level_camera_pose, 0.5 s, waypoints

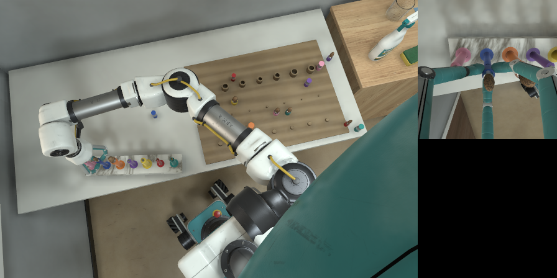R -397 1080 207, 2 100 0, 88 -2 -47, 11, tips 0 -11 198, 11 7 199, -10 6 198. Base. Camera 1212, 0 97 26, 100 0 0
R401770302502600500588498453011t500500500i500500500m500500500 B500500500

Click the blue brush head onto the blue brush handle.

R401772302502600500588498453013t500516494i472484486m524488489
